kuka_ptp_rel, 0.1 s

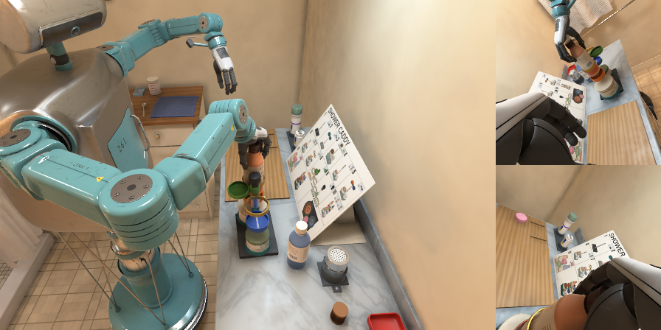R joints 98 38 -91 107 80 -56 25, 481 -66 275, -2 0 -100, 67 74 -1, 49, tips 15 14 124, 21 78 126, 4 78 125. L joints 92 79 -75 114 111 -69 -26, 402 299 321, 0 0 -100, -50 87 1, 37, tips 15 -21 125, 21 -73 126, 4 -73 126. Torso joints 400. Base. Camera 448 -691 787, 2 76 -65, 100 -5 -3

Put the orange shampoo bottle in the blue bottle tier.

R: PTP_REL {A1 -0.31, A2 -0.09, A3 -0.13, A4 -0.14, A5 -0.32, A6 0.24, A7 -0.01}
R: GRIP(34.3)
L: GRIP(37.3)
